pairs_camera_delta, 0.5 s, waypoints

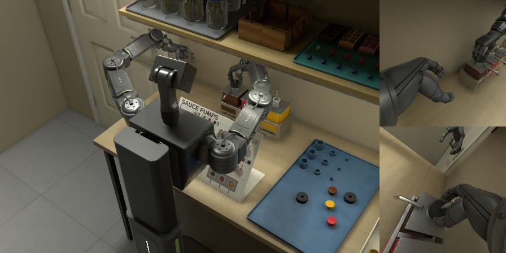R 218 -212 2025, 6 75 66, -60 -50 62, 40, tips 13 14 105, 20 66 106, 5 66 105, -8 34 53, -18 33 48. L -11 -315 2095, 44 89 11, -80 44 -42, 49, tips 13 -8 104, 20 -70 106, 5 -70 106, -8 -34 55, -18 -33 50. Base. Camera 1391, -6 -75 -66

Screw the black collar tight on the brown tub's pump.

R: position x=+0 y=+1 z=+2 rotation rx=+2.1 ry=+25.3 rz=+21.8 grip=-15 thumb thumb_x=+2 thumb_y=+16 thumb_z=-3 index index_x=-1 index_y=-9 index_z=-2 middle middle_x=+0 middle_y=-9 middle_z=-2 ring ring_x=+0 ring_y=+0 ring_z=-2 little little_x=+0 little_y=+0 little_z=-3 | L: position x=+0 y=+0 z=+0 rotation rx=+0.4 ry=-0.3 rz=+0.4 grip=-1 thumb thumb_x=+0 thumb_y=+1 thumb_z=+0 index index_x=+0 index_y=+0 index_z=+0 middle middle_x=+0 middle_y=+0 middle_z=+0 little little_x=+0 little_y=+0 little_z=+0 | base forward=+0 left=+0 turn_left=+0.0
